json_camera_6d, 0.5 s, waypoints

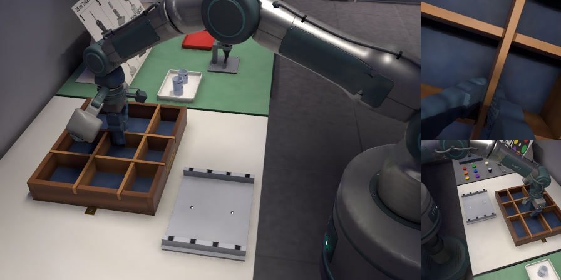R -245 -3 1134, 1 78 62, -16 62 -77, 7. Camera 1597, 1 -78 -63
{"arm": {"position": [-0.245, -0.003, 1.134], "rotation": [0.987, 0.095, -0.129, -0.160, 0.618, -0.770], "gripper": 0.007}}

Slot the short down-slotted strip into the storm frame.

{"arm": {"position": [-0.246, -0.002, 1.132], "rotation": [0.987, 0.101, -0.124, -0.160, 0.616, -0.771], "gripper": 0.026}}
